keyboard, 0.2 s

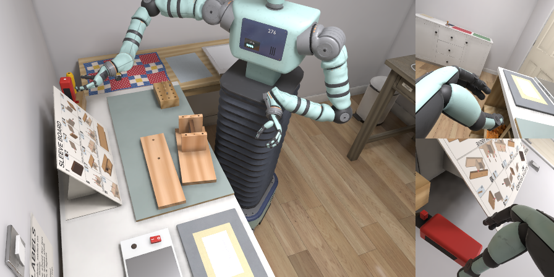R -483 802 1109, -98 18 -8, 7 -2 -100, 77, tips 13 -6 105, 18 83 106, 3 85 106. L 252 862 870, -69 43 -58, -65 -2 76, 36, tips 13 -15 105, 18 -64 106, 4 -64 105. Base. Camera 1867, 3 70 71, 100 -5 0

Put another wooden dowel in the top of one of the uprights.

R> d25 r8 w8 i1 q1 l6 x1
